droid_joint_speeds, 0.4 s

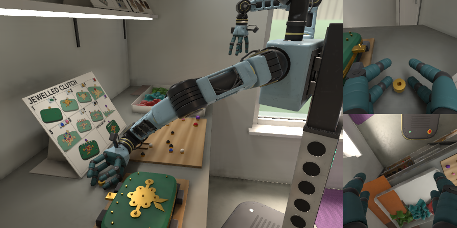R joints -1 140 24 115 -37 84 124, 365 -248 327, 0 0 -100, 0 100 0, 112, tips 19 -66 131, 19 66 131, -19 66 131, -19 -66 131. L joints 64 65 -103 73 -153 99 44, 379 669 27, -25 93 -26, 97 26 0, 29, tips 18 23 131, 19 -22 131, -19 -21 131, -19 22 131. Torso joints 631. Base. Camera -167 1001 476, 58 -73 -36, -78 -62 0

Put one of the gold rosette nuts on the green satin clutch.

[0.00, 0.00, 0.00, 0.00, 0.00, 0.00, 0.00, 0.00, 0.000, 0.000, 0.000, 0.000, 0.000, 0.000, 0.000, 0.000, 0.000, 0.000, 0.000, 0.000, 0.00, -0.02, 0.01, 0.01, 0.00, 0.03, 0.01, 0.74, 0.000, 0.000, 0.000, 0.000, 0.000, 0.000, 0.000, 0.000, 0.000, 0.000, 0.000, 0.000, 0.000, 0.000, 0.000, 0.000]
